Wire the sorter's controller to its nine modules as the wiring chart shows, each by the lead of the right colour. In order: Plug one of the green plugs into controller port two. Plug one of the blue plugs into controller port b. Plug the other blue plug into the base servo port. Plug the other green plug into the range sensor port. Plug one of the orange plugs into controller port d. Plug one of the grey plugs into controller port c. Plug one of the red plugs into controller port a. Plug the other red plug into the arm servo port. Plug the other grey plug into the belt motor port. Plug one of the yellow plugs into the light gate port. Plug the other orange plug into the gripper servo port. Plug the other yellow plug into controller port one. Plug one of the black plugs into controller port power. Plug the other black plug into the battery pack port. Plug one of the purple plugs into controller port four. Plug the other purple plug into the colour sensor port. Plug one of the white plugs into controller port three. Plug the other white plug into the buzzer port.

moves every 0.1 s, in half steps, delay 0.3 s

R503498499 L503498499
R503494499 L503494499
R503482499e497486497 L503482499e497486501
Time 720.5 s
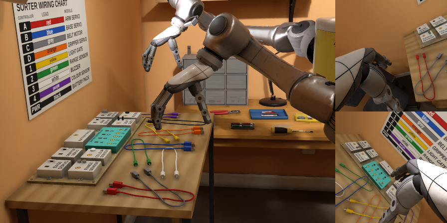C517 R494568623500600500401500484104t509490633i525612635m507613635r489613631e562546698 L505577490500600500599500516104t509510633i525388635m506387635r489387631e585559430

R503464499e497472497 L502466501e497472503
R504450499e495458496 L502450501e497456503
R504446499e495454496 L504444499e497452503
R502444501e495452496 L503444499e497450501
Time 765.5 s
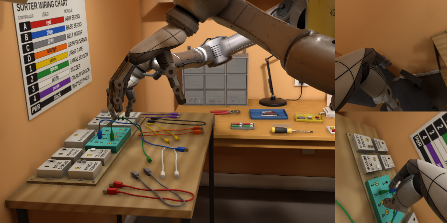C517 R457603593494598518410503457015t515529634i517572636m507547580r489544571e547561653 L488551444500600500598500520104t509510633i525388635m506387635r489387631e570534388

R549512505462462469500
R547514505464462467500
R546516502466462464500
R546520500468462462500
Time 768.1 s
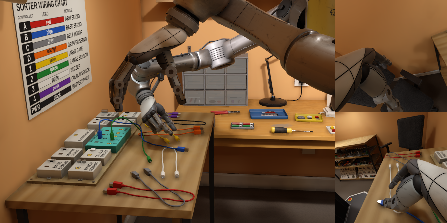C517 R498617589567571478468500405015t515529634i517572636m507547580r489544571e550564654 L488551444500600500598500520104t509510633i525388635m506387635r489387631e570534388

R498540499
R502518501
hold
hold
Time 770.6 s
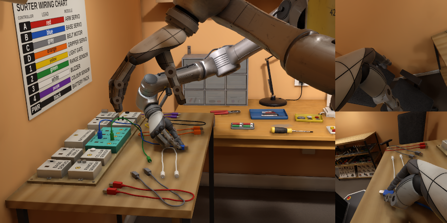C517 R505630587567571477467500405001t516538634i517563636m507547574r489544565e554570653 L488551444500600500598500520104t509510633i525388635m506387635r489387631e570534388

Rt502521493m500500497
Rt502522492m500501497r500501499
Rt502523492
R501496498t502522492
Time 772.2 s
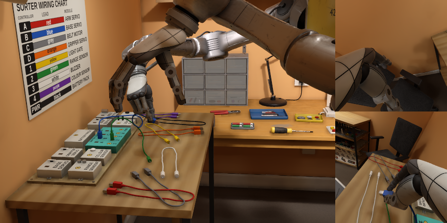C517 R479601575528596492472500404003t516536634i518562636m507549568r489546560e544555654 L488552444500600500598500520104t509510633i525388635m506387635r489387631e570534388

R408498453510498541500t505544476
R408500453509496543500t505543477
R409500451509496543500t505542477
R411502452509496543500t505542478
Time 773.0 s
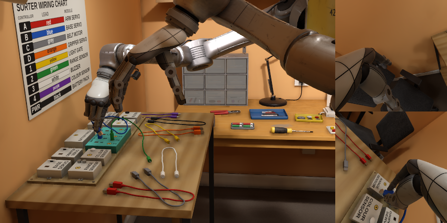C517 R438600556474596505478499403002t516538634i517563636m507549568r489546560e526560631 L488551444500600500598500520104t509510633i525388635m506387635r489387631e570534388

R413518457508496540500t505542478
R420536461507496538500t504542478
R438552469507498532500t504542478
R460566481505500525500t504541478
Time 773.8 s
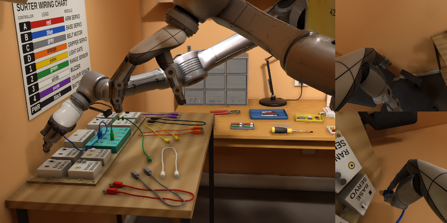C517 R406609542434574512482499402002t516538634i518563636m507549568r489546560e518567604 L488552444500600500598500520104t509510633i525388635m506387635r489387631e570534388

Rt503533485i507463480m500501499r500501499
Rt501526490i505470486m500501498r500501498
Rt500519493i504477490
Rt501520493m499500500
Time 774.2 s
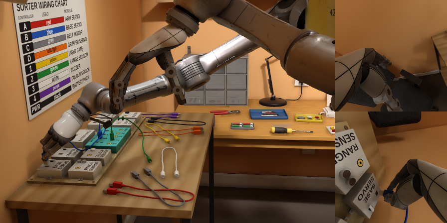C517 R404617541430571512482499402002t516538634i517563636m507549568r489546560e519570601 L488551444500600500598500520104t509510633i525388635m506387635r489387631e571534388

R503496503t501521493r500500501
Rt501521493m500499501
Rt501522493i504478491
Rt501522492
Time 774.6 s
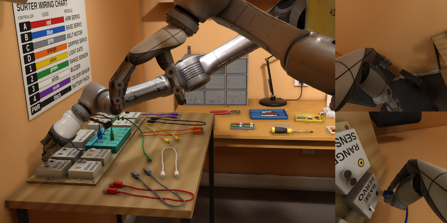C517 R404617541430570512482499402004t516536634i517562636m507549566r489547559e519571601 L488552444500600500598500520104t509510633i525388635m506387635r489387631e571534388

Rt501522492m500500501
Rt501522492r500499500
Rt501522492
R504500501t501522492
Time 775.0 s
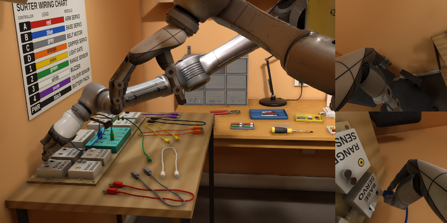C517 R404617541430570512482499402003t516536634i517562636m507549567r489547560e519571601 L488551444500600500598500520104t509510633i525388635m506387635r489387631e570534388

R504504501502500501500t501522492
R504506501t501522492
R504506501t501522492
R504508501t501522492
R504508501t501522492
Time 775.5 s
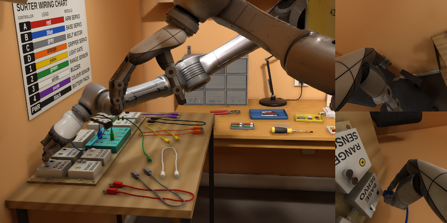C517 R404617541430570512482499402003t516536634i517562636m507549568r489546560e520571601 L488551444500600500598500520104t509510633i525388635m506387635r489387631e570534388

Rt501522492
Rt500522492
Rt500522492
Rt500522492
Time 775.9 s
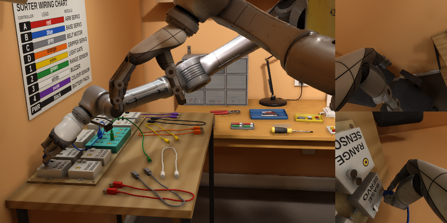C517 R404619541430570513482500402003t516536634i517562636m507549568r489546560e520571600 L488551444500600500598500520104t509510633i525388635m506387635r489387631e570534388

R502500501t500522492
R502504501499500497500t500522492
R502510501t500523492i504476490
R501518503t501528489i505471487
R501522503t502532486i506467483
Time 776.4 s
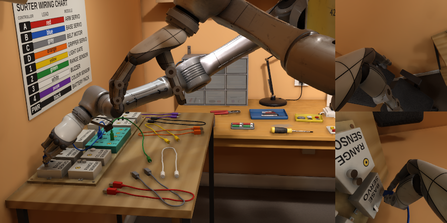C517 R404619541430570513482500402003t516536634i517562636m507549568r489546560e520572600 L488551444500600500598500520104t509510633i525388635m506387635r489387631e570534388

R499520504t503536483i506464480
R499520504t504540480i508461476
Rt505544477i509458473
R501518504t505544477
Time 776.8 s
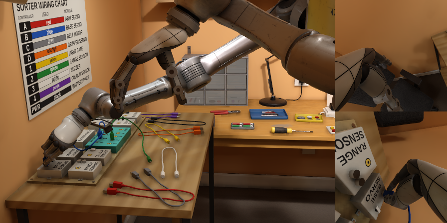C517 R404621541430571512482499402003t516536634i518561636m507549568r489546560e519571599 L489551444500600500598500520104t509510633i525388635m506387635r489387631e570534388

Rt504544477
Rt504544477
Rt502528489i505472487
Rt500505499i501495499
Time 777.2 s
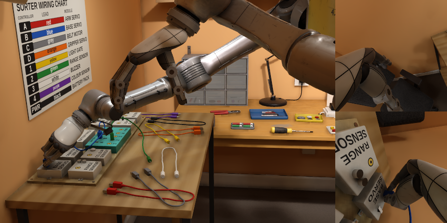C517 R404622541430571512482499402003t516536634i517561635m507549568r489546560e519571598 L488551444500600500598500520104t509510633i525388635m506387635r489387631e570534388

Rt500499500i500501500
hold
Rt500500499i500500499
Rt500500499i500501500
Rt500498499i500505500
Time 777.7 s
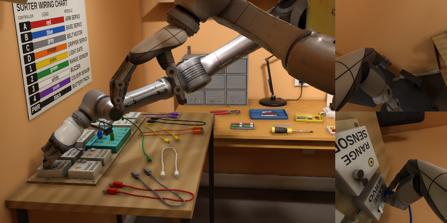C517 R404623541431571512482499402005t516535635i517563636m507549568r489546560e519572598 L488551444500600500598500520104t509510633i525388635m506387635r489387631e570534388

Rt499496500i499508500m500501503r500498505
Rt500497500i499509500m500498507r501497507
Rt500500501i499509501m500499505r500498508
R506496500t500501500m499498509r500499507
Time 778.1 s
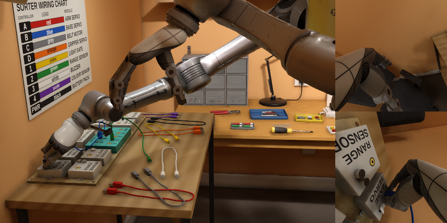C517 R404623541430571512482499402007t516532634i517563635m507549568r489546560e519572598 L488551444500600500598500520104t509510633i525388635m506387635r489387631e570534388

R515480499t501507499i501495499m499500506r500500504
R522458497t501515496i502483496m500500501r500501499
R526430498t502522493i503476492m500500497r500500497
R527418496t499495501i499505501m500500502r500500502
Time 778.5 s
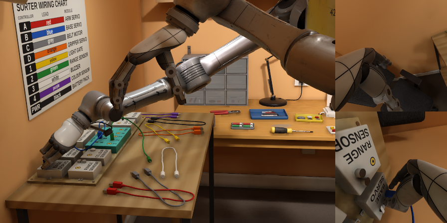C517 R404623541431571512482499402013t515530634i516573635m507547575r489543569e520572598 L488551444500600500598500520104t509510633i525388635m506387635r489387631e570534388

R521418499t498488503i498513504m500500502
R515430499i498512504m500500502r500500503
R509444499501500498500m500500501
R506458500
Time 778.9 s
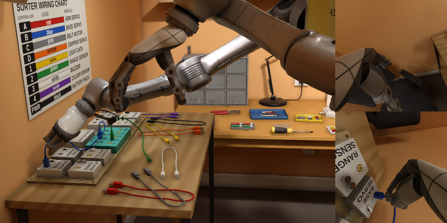C517 R408611541431571512482499402000t518543631i518557632m507547577r489544569e521571605 L488551444500600500598500520104t509510633i525388635m506387635r489387631e571534388

R504476499
hold
hold
hold
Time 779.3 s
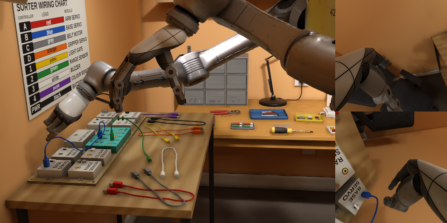C517 R410600540431571513482500402010t515532634i516569636m507547580r489544571e520568609 L488551444500600500598500520104t509510633i525388635m506387635r489387631e570534388

Ri500501500
Rt499493502i499510502
Rt496479502i499525502
Rt495467500i500534500
Rt495467497i501532496
Rt497478497
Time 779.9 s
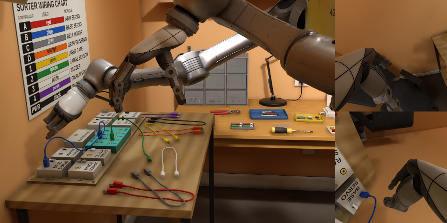C517 R411599540431571513482500402013t515530634i516572636m507547580r489544571e520567609 L488551444500600500598500520104t509510633i525388635m506387635r489387631e570534388

Ri500508498
hold
hold
hold
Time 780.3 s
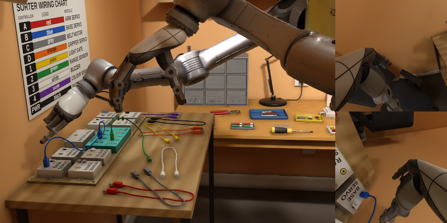C517 R411599540431571513482500402069t509493634i517610635m507547580r489544571e520567609 L488551444500600500598500520104t509510633i525388635m506387635r489387631e570534388

R520498511498510493500t501505501i500497501
R539498523495518482500t501508501i500494501
R556500535492528472500t502510500i500491501
R564500542490534467500t502510500i500490500
